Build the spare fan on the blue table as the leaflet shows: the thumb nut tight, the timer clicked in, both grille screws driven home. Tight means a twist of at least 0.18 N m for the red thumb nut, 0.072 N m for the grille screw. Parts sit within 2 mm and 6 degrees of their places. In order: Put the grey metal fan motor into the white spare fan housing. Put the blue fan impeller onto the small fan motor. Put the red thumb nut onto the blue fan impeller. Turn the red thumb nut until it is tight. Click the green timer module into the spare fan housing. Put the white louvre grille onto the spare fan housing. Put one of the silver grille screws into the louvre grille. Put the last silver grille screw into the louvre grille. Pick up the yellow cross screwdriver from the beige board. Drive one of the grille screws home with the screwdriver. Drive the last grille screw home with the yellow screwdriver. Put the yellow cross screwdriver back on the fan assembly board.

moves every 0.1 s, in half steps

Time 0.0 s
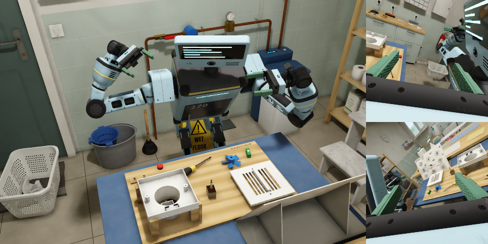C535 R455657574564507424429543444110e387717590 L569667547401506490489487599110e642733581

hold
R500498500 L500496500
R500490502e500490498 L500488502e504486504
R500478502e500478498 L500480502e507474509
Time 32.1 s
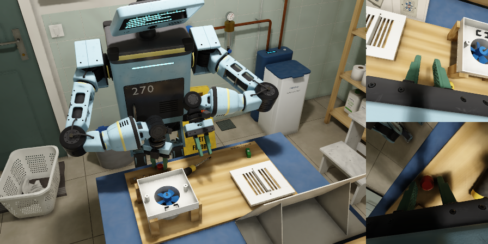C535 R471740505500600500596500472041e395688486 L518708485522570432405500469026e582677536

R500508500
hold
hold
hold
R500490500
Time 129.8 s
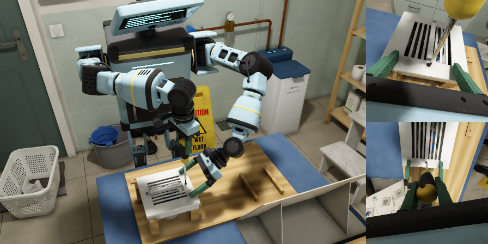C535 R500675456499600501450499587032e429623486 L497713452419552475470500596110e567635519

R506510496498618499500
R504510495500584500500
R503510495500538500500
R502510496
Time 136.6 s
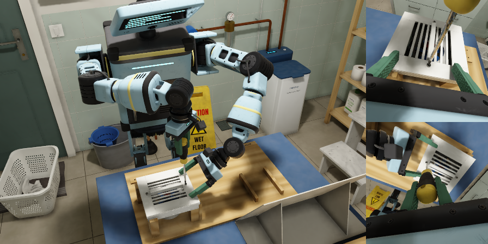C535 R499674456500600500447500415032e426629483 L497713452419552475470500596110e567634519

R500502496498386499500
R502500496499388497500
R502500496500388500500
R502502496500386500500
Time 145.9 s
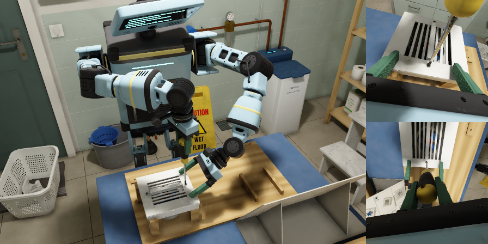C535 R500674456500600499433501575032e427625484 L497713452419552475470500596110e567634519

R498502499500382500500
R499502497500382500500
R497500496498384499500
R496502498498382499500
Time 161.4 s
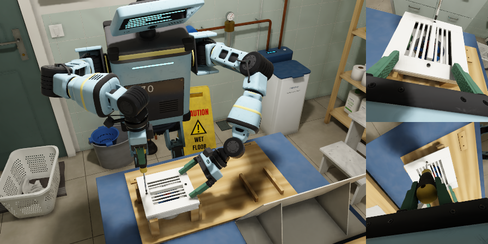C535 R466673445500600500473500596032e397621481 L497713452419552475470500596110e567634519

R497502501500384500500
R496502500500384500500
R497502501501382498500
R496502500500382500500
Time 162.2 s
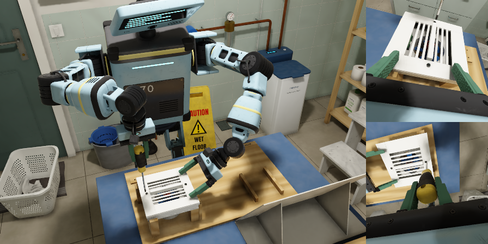C535 R464673446500600500411500455032e394628480 L497713452419552475470500596110e567634519

R498502495500384500500e501506498
R498502495500386500500
R498500495500386500500
R499502493501388498500
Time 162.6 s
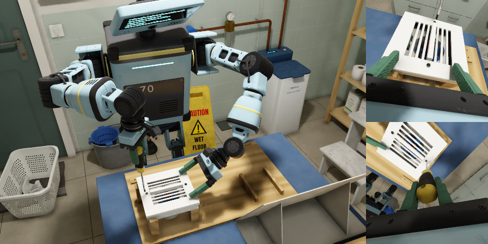C535 R463673445499600500478500403032e394630479 L497713452419552475470500596110e567634519

R501502494501390498500
R503502495498388499500
R503502495498388499500
R504502495500388500500
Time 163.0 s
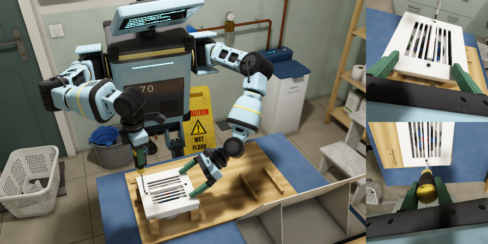C535 R464673444500600499549500413032e395632478 L497713452419552475470500596110e567634519

R504504495500390500500
R504510497500396500500
R503514499500420500500
R501512498500500500500e497498501
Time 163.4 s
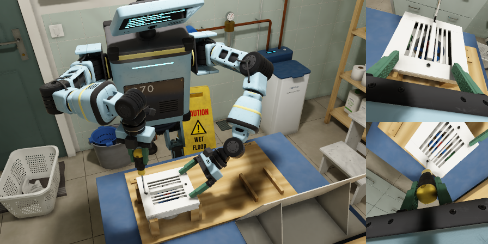C535 R464675444499600499598500479032e396634478 L497713452419552475470500596110e567634519

R498506499503578499500
R496502500502610501500
R496502503500614500500
R498500504500616500500
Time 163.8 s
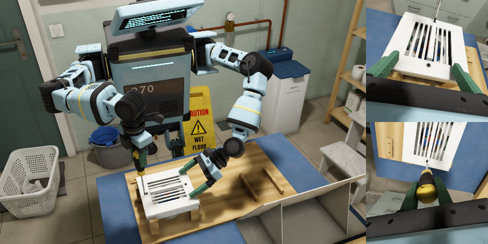C535 R464676444499600500561500421032e395633478 L497713452419552475470500596110e567635519

R499500502500616500500
R501500503502614501500e496488503
R501500503500616500500
R503500504500616500500
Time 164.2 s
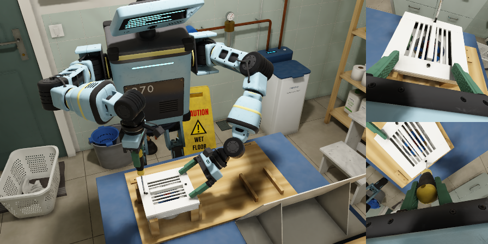C535 R463676445499600500478500403032e394631479 L497713452418552475470500596110e567635519

R503500504500614500500
R505500503500614500500
R505500503501616498500e504486502
R506500501501616498500
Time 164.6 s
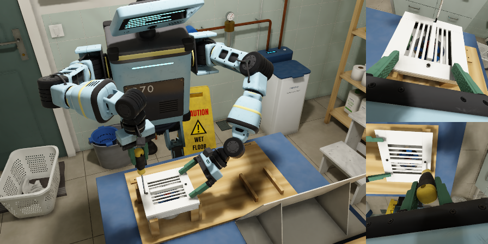C535 R464676446499600500411499454032e394629479 L497713452419552475470500596110e567635519

R507500499501616498500
R507502499500616500500
R508500497500618500500
R506500496500616500500e506482505
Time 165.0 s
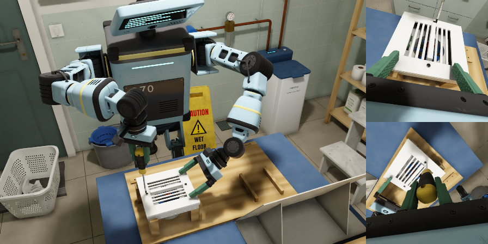C535 R465676446499600501408499539032e395626480 L497713452419552475470500596110e567635519

R505502494500614500500
R505500494500616500500
R505502494500616500500
R503500493497616501500
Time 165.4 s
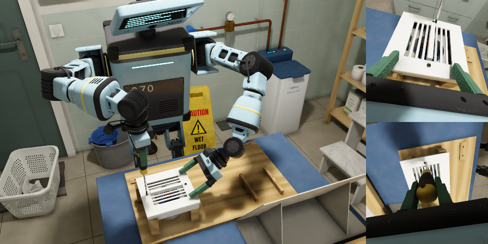C535 R466676446500600501471499596032e397623481 L497713452419552475470500596110e567634519

R502498492497604501500
R500490491498562499500
R499484493496510498500
R499490497496450500500
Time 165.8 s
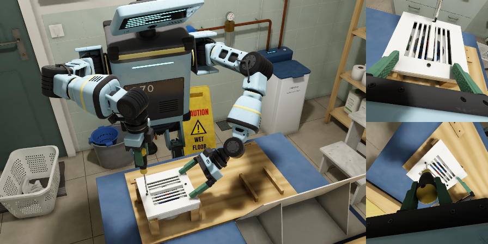C535 R466674445500600500517500599032e397621481 L497713452418552475470500596110e567634519

R498498504497404501500
R498502504500386500500
R496500503500382500500
R497500501500382500500
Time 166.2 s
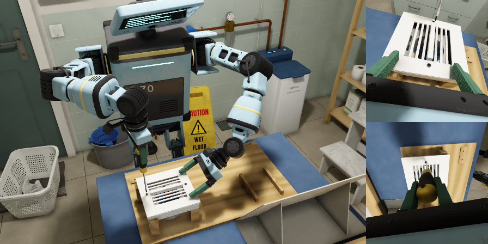C535 R465674445500600500441500581032e396624481 L497713452418552475470500596110e567635519

R497502501500384500500e497508496
R497502501500382500500
R496500500498382499500
R495500497498382499500
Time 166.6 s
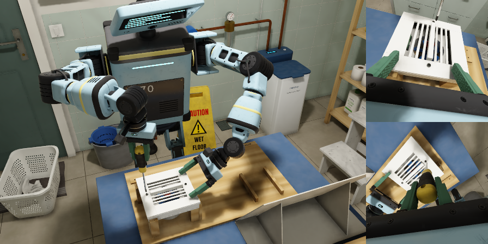C535 R465674446500600500400500506032e395626480 L497713452418552475470500596110e567635519

R495502497500384500500
R497500496500384500500
R498500495500382500500
R498502495500384500500
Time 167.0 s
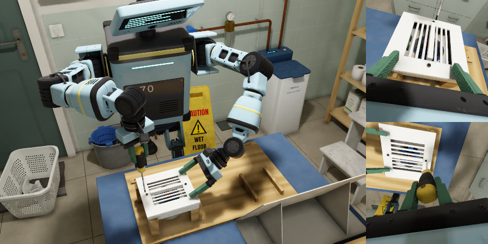C535 R464674445500600500433499426032e394629479 L497713452418552475470500596110e567635519

R498502495501388498500
R498502495501388498500e500504500
R499500493500388500500
R503498495500388500500
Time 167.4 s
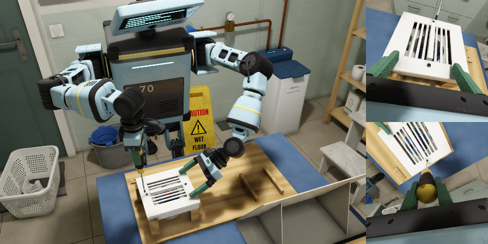C535 R463673444500600500511500401032e395631479 L497713452419552475470500596110e566634519

R503504495500388500500
R503502495498390499500
R503500495500388500500
R504506497500392500500
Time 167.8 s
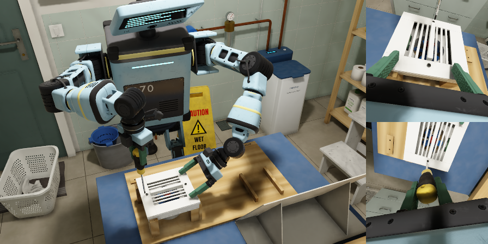C535 R464674444499600500581500442032e396633478 L497713452419552475470500596110e567634519

R505512498501398498500
R504512497500432500500
R504506497501472498500
R503502499501494498500
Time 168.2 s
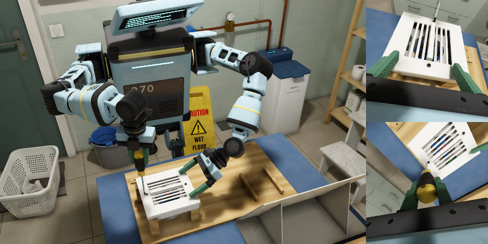C535 R464675443499600500599501489032e396635478 L497713452418552475470500596110e567634519

hold
hold
R500502500501534498500
R500502500501582498500
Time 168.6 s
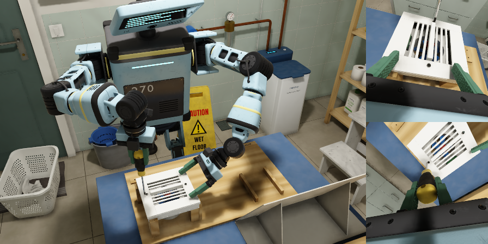C535 R464676444499600500599501487032e396635478 L497713452419552475470500596110e567634519

R498502499500610500500e493490501
R497502501500616500500
R497502501498616499500
R497502501500616500500
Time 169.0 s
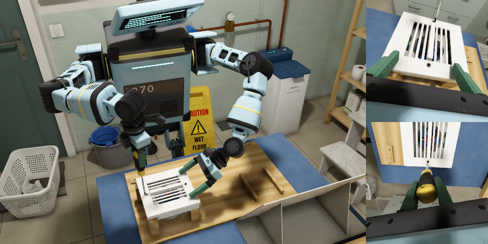C535 R464676444500600500549500413032e395633478 L497713452418552475470500596110e567635519

R499502502500616500500
R500502504500616500500
R501502503502614501500e498486504
R504502502502616501500
